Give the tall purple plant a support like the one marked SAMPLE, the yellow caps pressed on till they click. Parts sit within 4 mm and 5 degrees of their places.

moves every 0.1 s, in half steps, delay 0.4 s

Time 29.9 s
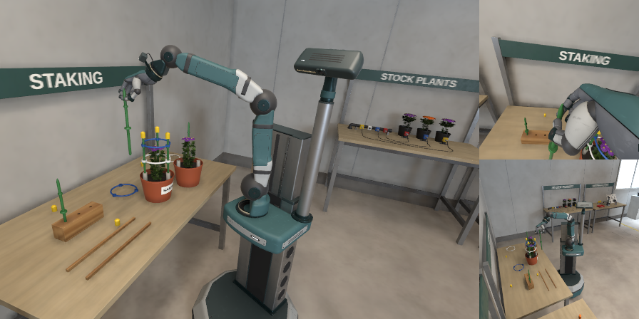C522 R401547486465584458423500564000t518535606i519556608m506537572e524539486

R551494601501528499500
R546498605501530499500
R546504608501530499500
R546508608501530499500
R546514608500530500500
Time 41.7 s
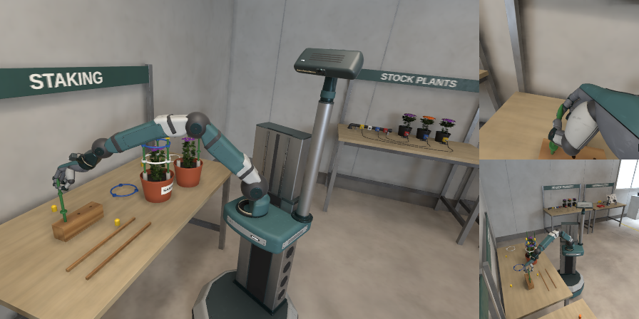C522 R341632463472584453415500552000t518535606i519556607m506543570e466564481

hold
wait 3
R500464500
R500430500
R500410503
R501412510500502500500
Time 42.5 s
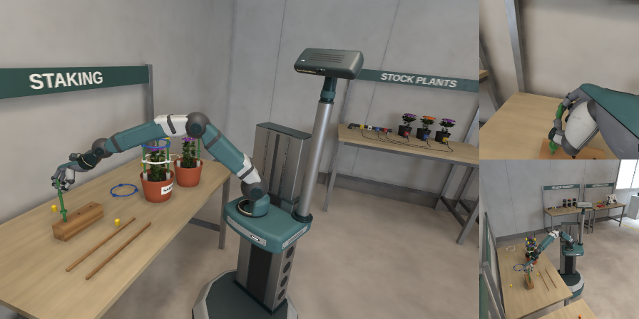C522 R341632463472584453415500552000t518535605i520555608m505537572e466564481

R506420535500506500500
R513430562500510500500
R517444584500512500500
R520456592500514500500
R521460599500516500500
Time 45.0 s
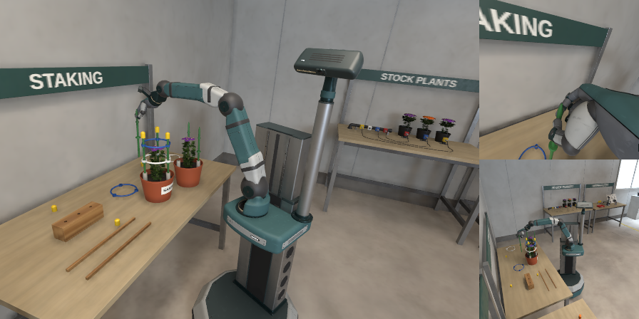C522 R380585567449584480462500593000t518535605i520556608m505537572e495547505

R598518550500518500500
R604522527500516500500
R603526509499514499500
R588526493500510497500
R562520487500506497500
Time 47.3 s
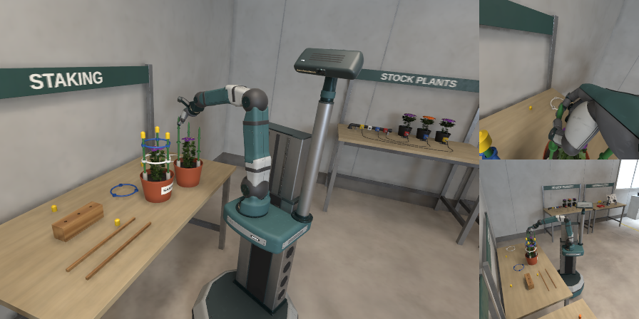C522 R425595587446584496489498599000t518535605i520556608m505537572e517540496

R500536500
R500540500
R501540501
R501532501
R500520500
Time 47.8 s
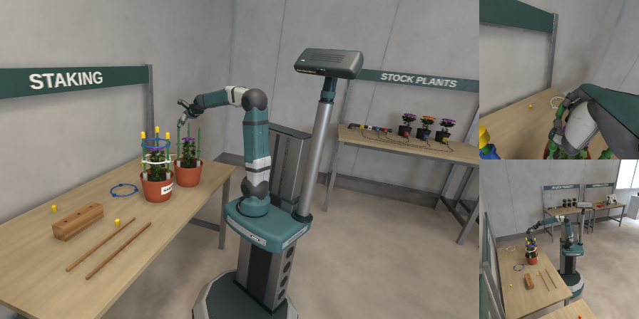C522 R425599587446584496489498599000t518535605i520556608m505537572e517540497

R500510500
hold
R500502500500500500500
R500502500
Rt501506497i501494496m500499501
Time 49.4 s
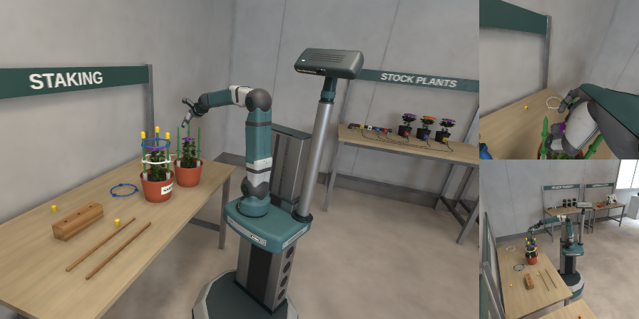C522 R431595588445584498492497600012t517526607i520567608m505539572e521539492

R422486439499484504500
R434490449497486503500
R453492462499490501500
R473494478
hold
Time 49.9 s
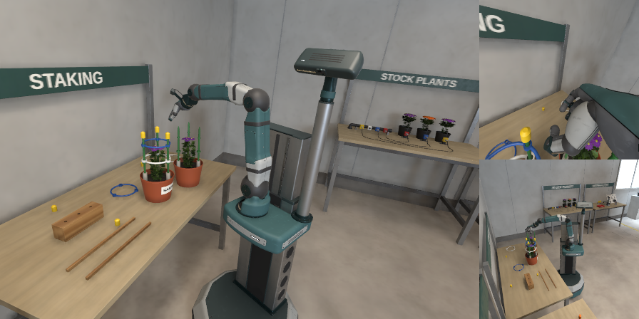C522 R416585575445583490481499598019t517523606i517571608m506543574e518540493

hold
hold
R499500499
R499500499
R499500499500500500500
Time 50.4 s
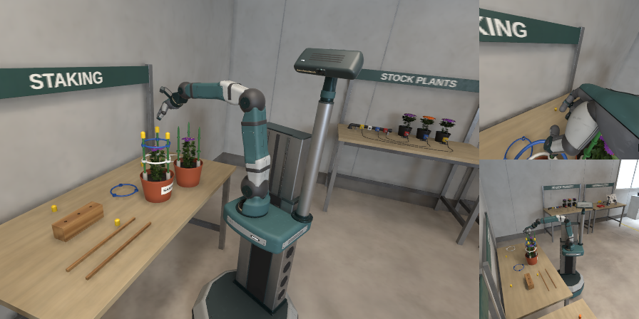C522 R404583566445582484472500596019t517523606i517571608m506544574e515540495

R499500499
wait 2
B500500499
B495500493
B486500480
B476501464
R504500504 B468501451
R501500501 B461502441
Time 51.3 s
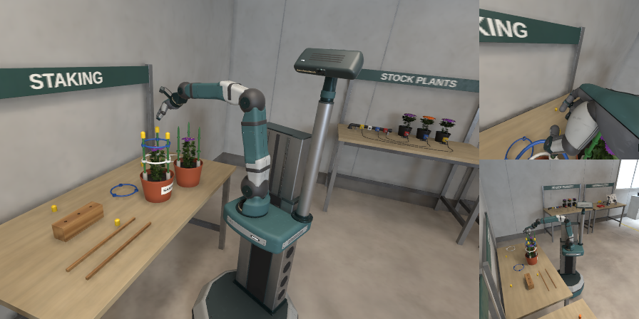C522 R404583566445582484472500596019t517523606i517571608m506544574e515540495

B455503432
R503498503 B452503427
B450504427
B451504427
R500500500 B453503432
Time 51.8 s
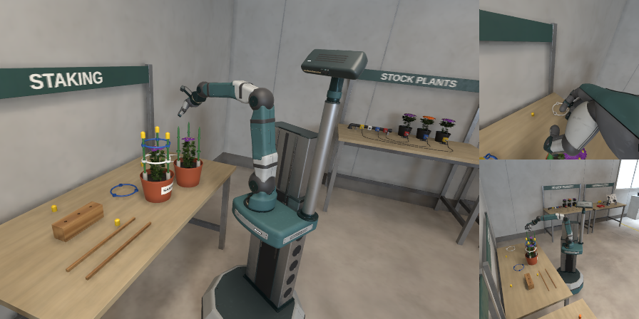C522 R429583598443582494489500599019t517523606i517571608m506544574e525540507

B458503440
B464502447
B472502460
R497500497 B482501474
B492501488
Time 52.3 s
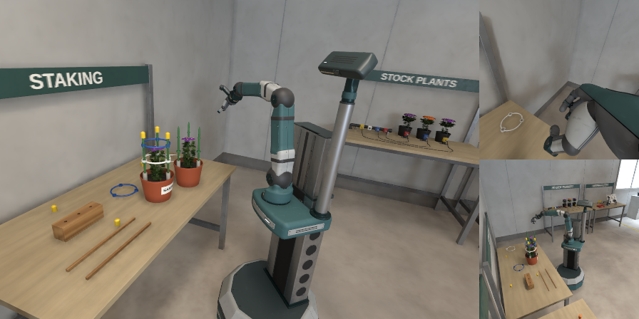C522 R475583636443582508513500599019t517523606i517571608m506544574e548540526

R496500499 B500501493
B506501486
B510500473
B514500459
R501500501 B519500448
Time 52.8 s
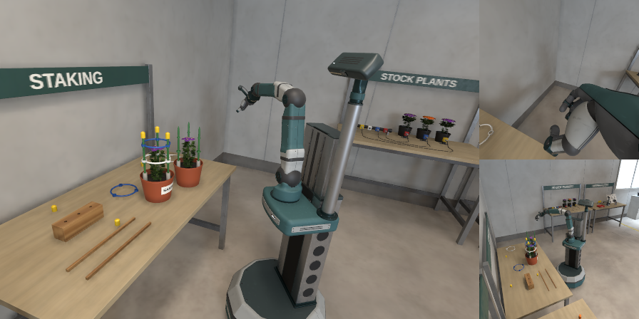C522 R503583652444582515526500596019t517523606i517571608m506544574e561540533

B522499439
R500500500 B525499431
B527499425
R500500500 B528498421
B529498417
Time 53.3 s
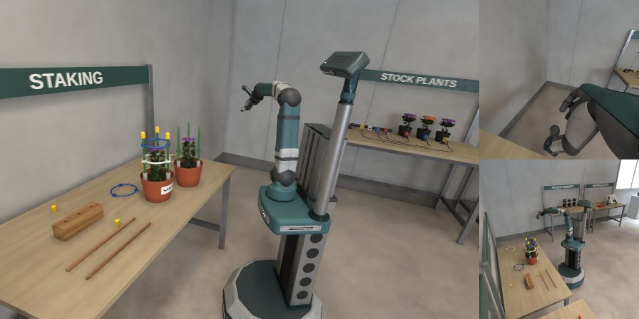C522 R513583659447582522538500592019t517523606i517571608m506544574e556540534

B529498418
B529498420
B527498424
B525498431
B522498439
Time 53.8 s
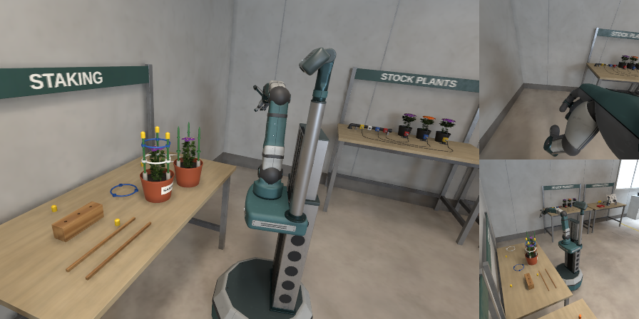C522 R538583670455582536562500578019t517523606i517571608m506544574e546540538

R500500500 B519499449
B514499462
B510499474
R501500499 B505499486
R497500500
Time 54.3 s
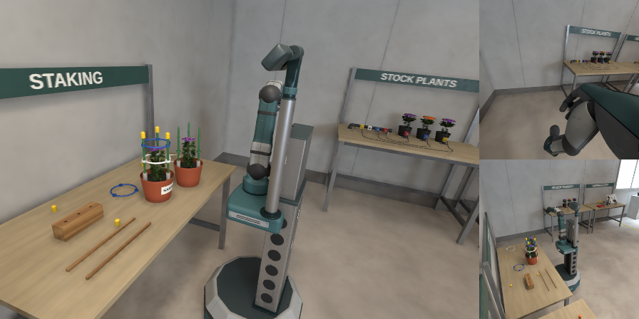C522 R563583674466582546580500560019t517523606i517571608m506544574e537540545

hold
hold
hold
hold
hold
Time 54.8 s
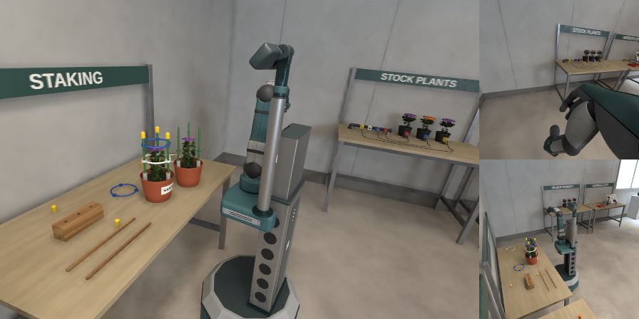C522 R570583674469582548584500554019t517523606i517571608m506544574e534540547

R470516504497490494500t499499500 B500500500
R440534508495478489500
R423544510495472486500t500499500
R418546510496468484500
R415548510495468483500
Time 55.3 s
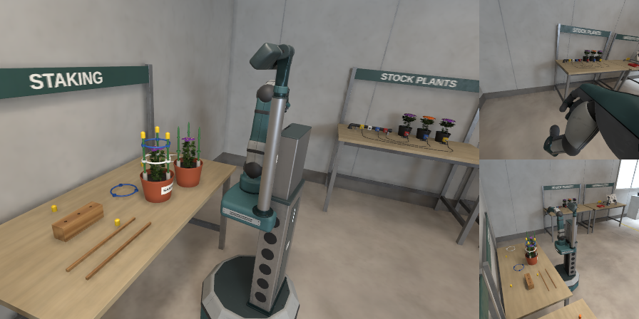C522 R569583674468582548583500555019t517523606i517571608m506544574e534540547

R412548510495468483500
R412546510496468484500
R412546510496468484500
R412546510496468484500
R411548511499468484500
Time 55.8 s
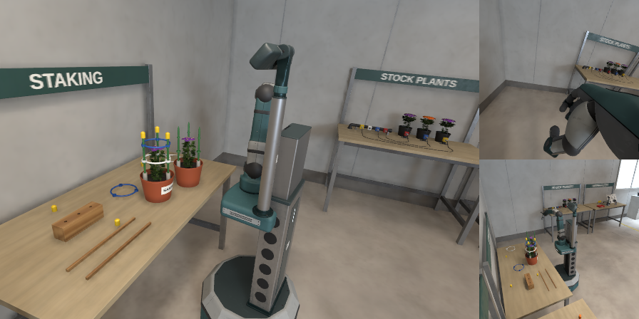C522 R549596676469589535564492576020t517522606i517571608m506544574e532540548

R412546510499468484500
R411548508499468484500
R412546510499468484500
R411548508499468484500
R411546508500468483500
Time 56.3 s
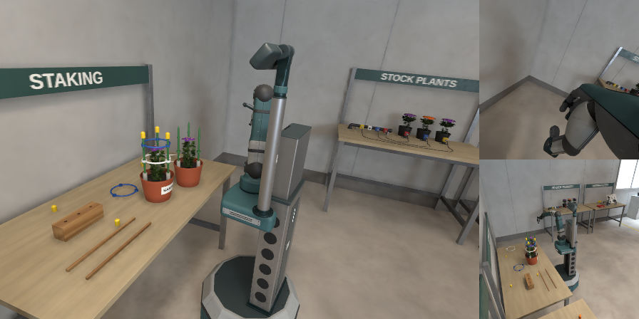C522 R526609679475594524537487592020t517522606i517571608m506544574e530541553

R411548508502468484500
R411548506502468484500
R409548507502468484500
R409548507503468483500
R409550507503468483500
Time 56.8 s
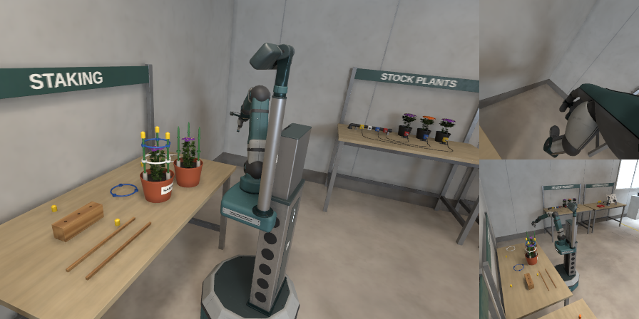C522 R506620681483597517508484598020t517522606i517571608m506544574e526543561

R408550506504468485500
R407550507504468485500
R407550507504468485500
R408550506504468485500
R407552504507468485500
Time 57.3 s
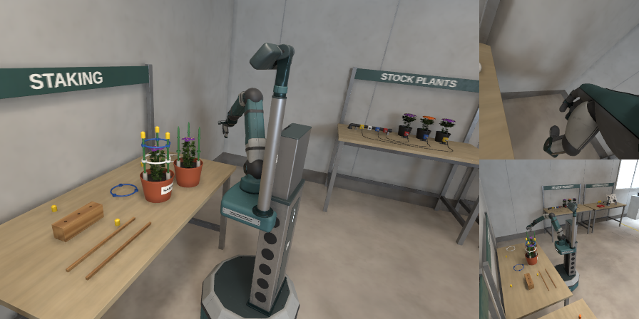C522 R481635683495599515473484595020t517522606i517571608m506544574e519548571

R407552504507468485500
R405552506507468485500
R405554506507470485500
R405554506507470485500
R405554506507468485500
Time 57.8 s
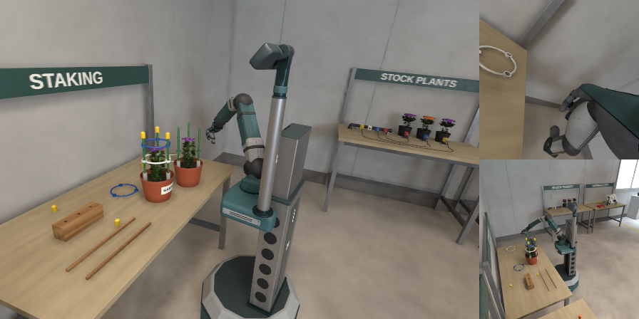C522 R460647685504598519446486583020t517522606i517571608m506544574e508557582

R405554506509470486500
R405554503510470487500
R407554504512470486500
R411552506509472486500
R425542503509476489500
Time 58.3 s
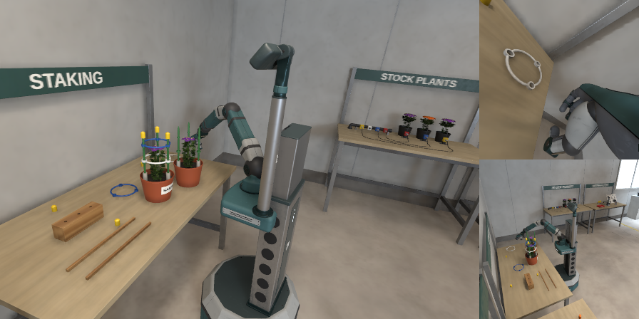C522 R433663687513595528421493560020t517522606i517571608m506544574e494571591

R443532502507482493500
R470516501
hold
hold
R499498499500500500500
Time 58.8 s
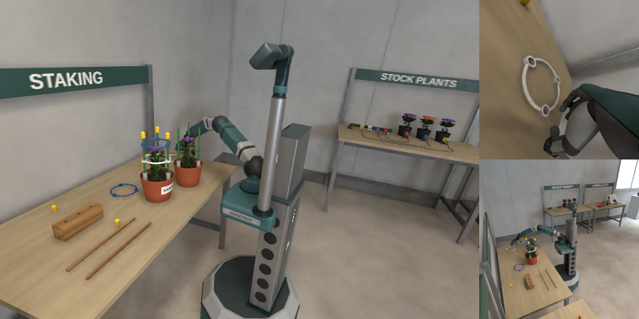C522 R411676689516590539408500538020t517522606i517571608m506544574e481591596

hold
R500500500
hold
hold
hold
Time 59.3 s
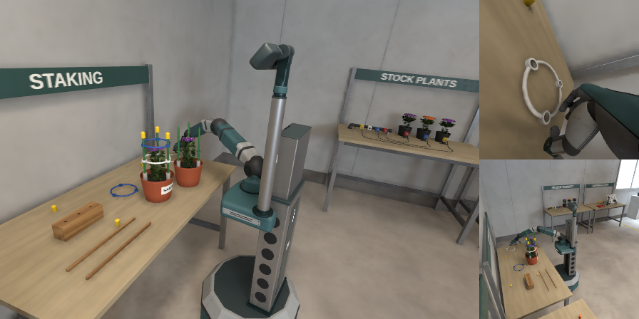C522 R408678689516590541407500536020t517522606i517571608m506544574e479595597

hold
R503500500
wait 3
R497516500501498499500
R496534499
R496536499
R499526499
hold
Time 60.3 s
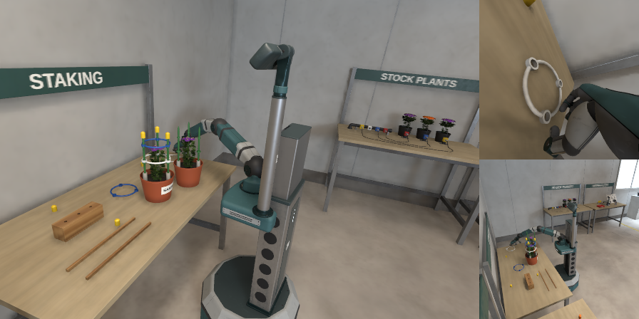C522 R409678689516590541407500536020t517522606i517571608m506544574e480595597

R500504500
Ri499501500
hold
hold
Rt501505500i501495500
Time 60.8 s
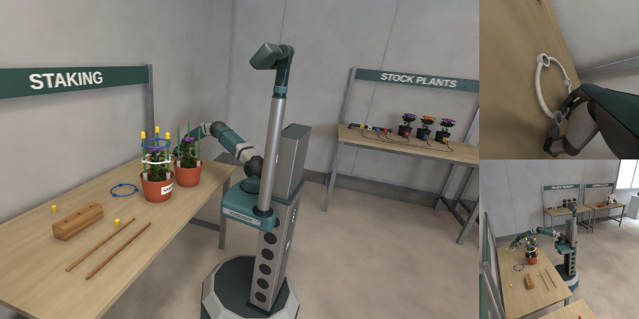C522 R408685689516590541406500535020t517522606i517571608m506544574e478599598

hold
Rt500504500i500495500
Rt500502500i500495500
Ri501495500
Rt499498500i500499500
Rt500500499i500499499m500500499
Rm500500497
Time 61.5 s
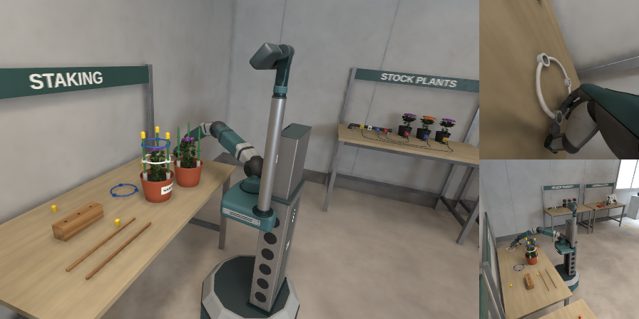C522 R408685689516590541406500535014t518526607i517567608m506544574e478599598

Rt500503499i500497499
Rm500500497
Rm500500497
hold
hold
R501500496494506503500
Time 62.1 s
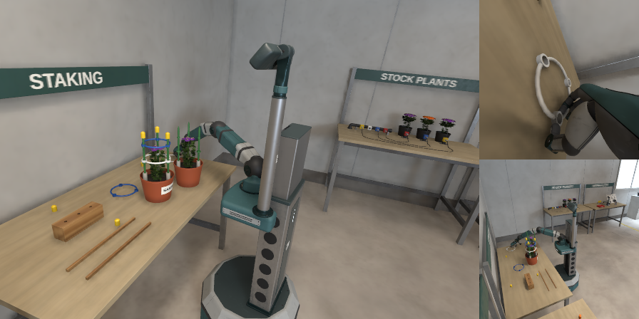C522 R408685689516590541406500535012t517527606i518564608m506544571e478599598

R503498492489512505500
R506498489483518508500
R506500486480524511500
R504500485479526512500
R503500483479528512500
R503500480480528514500
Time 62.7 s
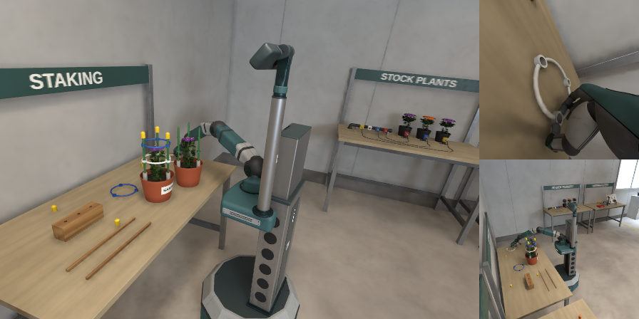C522 R408685688516592537408500539012t517527606i518564608m506544569e478599598

R503500480483528514500
R500500480483528514500
R500500480484528515500
R499500479484528515500
R499498479486528517500
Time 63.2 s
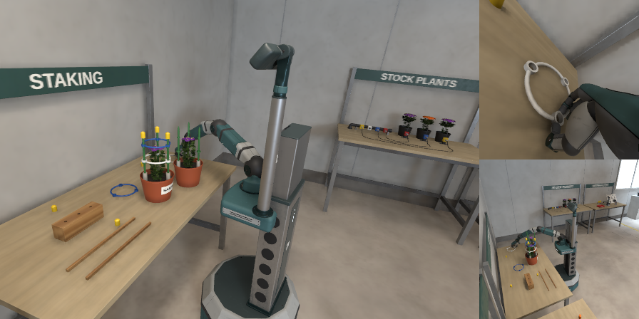C522 R409685682510599514422499563011t517527606i518564608m506544569e479597597

R497500480487528518500
R497502480487528518500
R496500482488528520500
R495502480490528521500
R495502480490526521500
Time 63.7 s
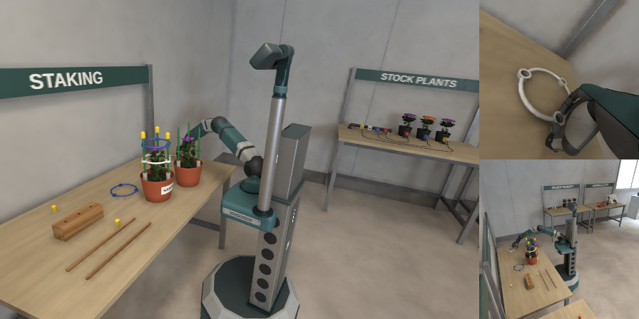C522 R409685676498600499439500579011t517528606i518564608m506544569e480592596

R495500483490526521500
R495500483491526522500
R493502484493524524500
R496502490496514515500
hold
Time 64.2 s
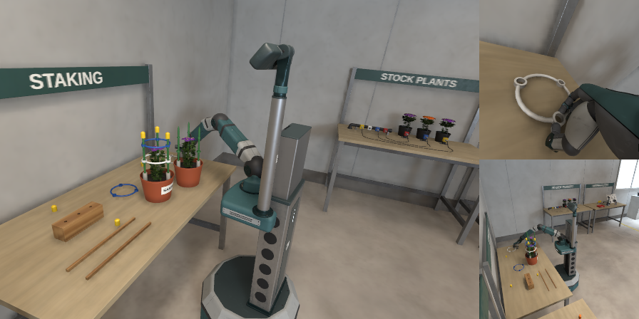C522 R407685671476597491464500593011t517528606i518564608m506544569e480587593

hold
Rt501502499i501496498
R500500500500500500500t501507498i501492496
Rt501512496i502487494m500500498
Rt501513495i503486493m500500497
Rt501515494i503484492m500500497
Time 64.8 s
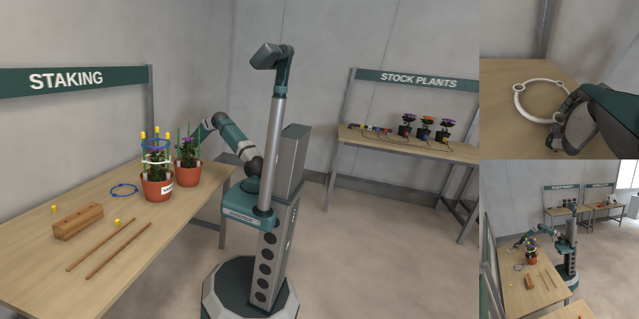C522 R405685668462592491478500597011t517528606i518564608m506544569e481585592

Rm500500497
Rm499497502
hold
hold
Rm500497503
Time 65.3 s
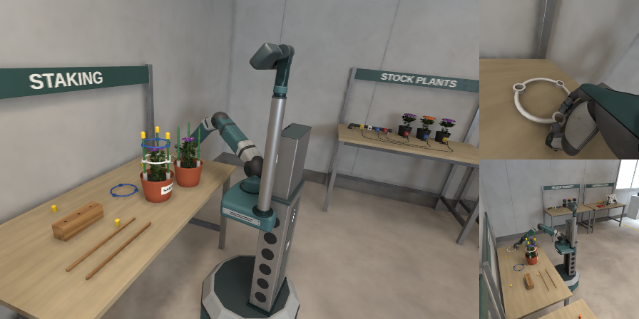C522 R405685668462592491478500597010t518528607i518564608m506544566e481585592

hold
Rm500497503
Rm500498503
hold
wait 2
R500474500
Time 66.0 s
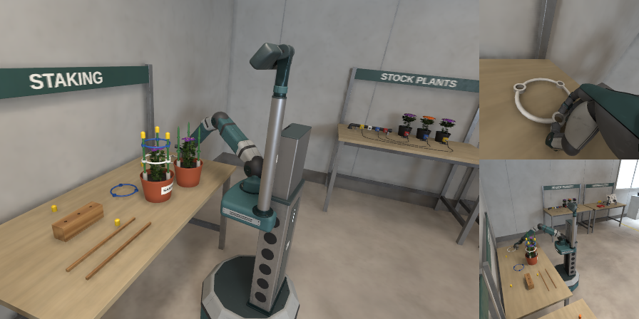C522 R405685668462592491478500597007t518528607i518564608m506538571e481585592

R501446499
R506428497501502501500
R511424495500502503500
R517418495500504503500
R523412492499506504500
R527408488499506504500
R527406482499506504500
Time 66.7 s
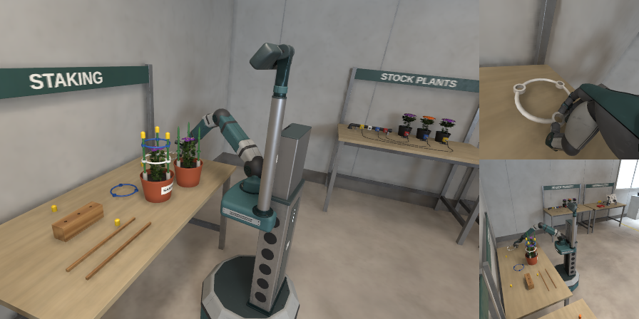C522 R406676668461592492478500598007t518528607i518564608m506537573e483579589

R519404471499504504500
R508406459499502504500
R497410450500498506500
R488416442500496506500
R480420436499496504500
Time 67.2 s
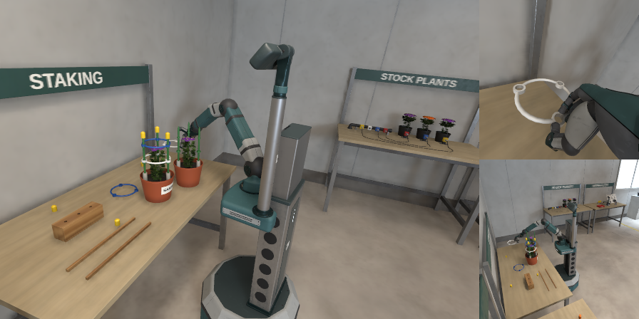C522 R411655665458590493482499598007t518528607i518564608m506537573e491564581

R476424432497494506500
R470428429499492504500
R469432427499490504500
R466434427499490504500
R464434426497490506500
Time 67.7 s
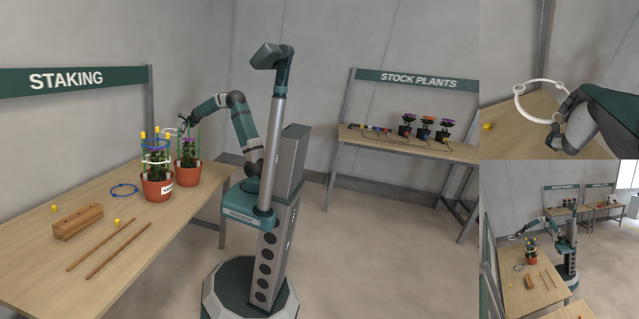C522 R411628651453588492482499598007t518528607i518563608m506537573e500551567

R463434424497490506500
R463434424499490504500
R464434423497488503500
R464434423496490504500
R463434424497490506500
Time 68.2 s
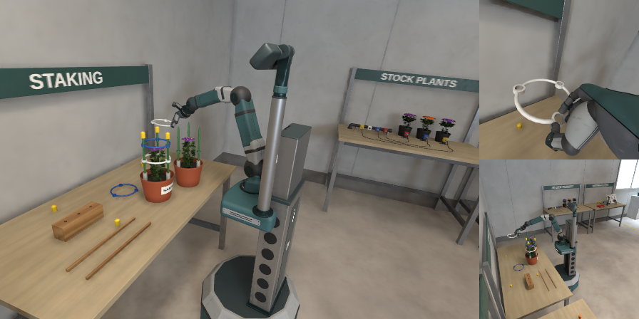C522 R403610632450585488474499597007t518528607i518563608m506537573e505545556

R466436427499488504500
R473448440497490503500
R481460454497494503500
R488478476499496501500
hold
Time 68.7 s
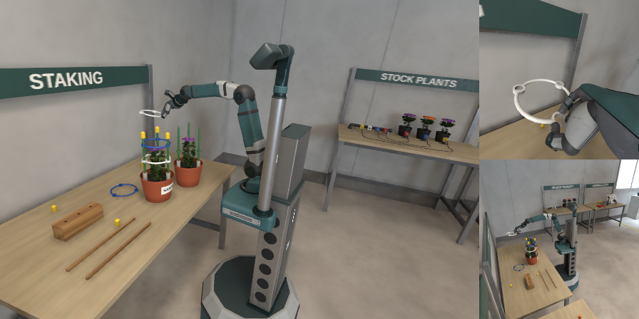C522 R395593614448583481466500594007t518528607i518563608m506537573e508543548

R497500497
hold
hold
hold
B496500498
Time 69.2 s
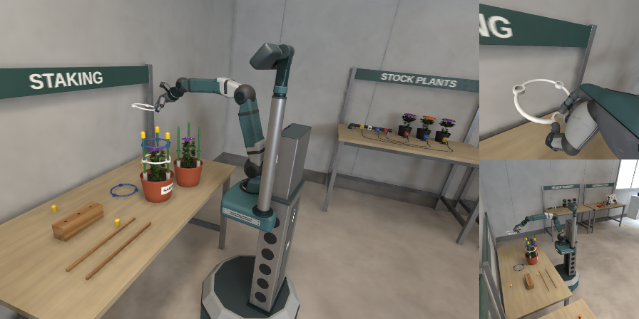C522 R390583603448582477460500592007t518528607i518563608m506537573e509542546

B485500494
B471500487
B457501481
B448501477
R503500500 B444501476
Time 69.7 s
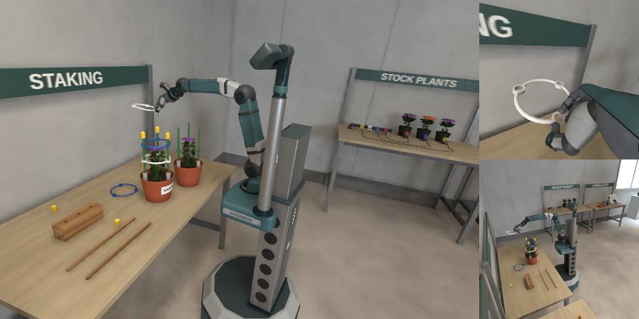C522 R391583602448582477460500592007t518528607i518563608m506537573e509542546

B444501476
B450501478
B461501483
B475500490
R496502501500500500500
